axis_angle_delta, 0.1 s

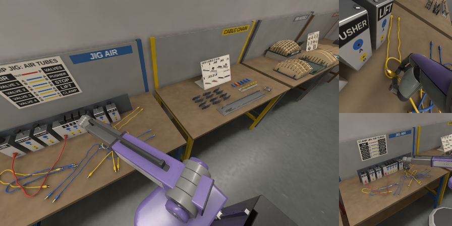R 752 137 39, 26 24 -94, -19 -94 -29, 0, tips 18 36 105, 19 57 103, 7 32 70, -8 29 64, -17 31 57. Base. Camera 17 119 838, 51 -45 -73, -66 -75 0

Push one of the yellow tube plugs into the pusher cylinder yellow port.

position: 2.4 -0.8 -0.9; rotation: -0.72 -0.45 -0.53 0.4; thumb: 0.1 1.4 -1.0; index: 0.3 -1.5 -1.0; middle: 0.0 0.0 0.0; ring: 0.0 0.0 -0.1; little: 0.0 0.0 0.1
base: 0.0 0.0 0.0
